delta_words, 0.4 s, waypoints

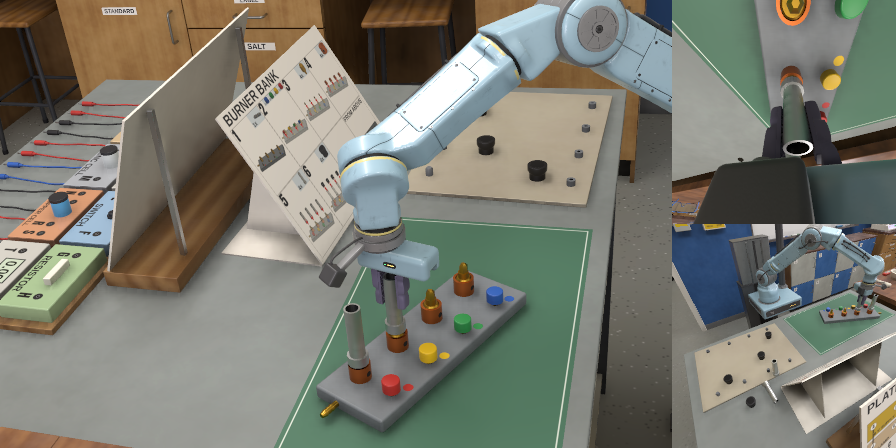R -15 748 1034, 0 100 0, 85 0 -52, 21. Base. Camera 860, -6 52 85, 99 11 0

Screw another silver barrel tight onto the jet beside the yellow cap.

R right 2 down 1 away 3 cw 18 close 8 B500500500
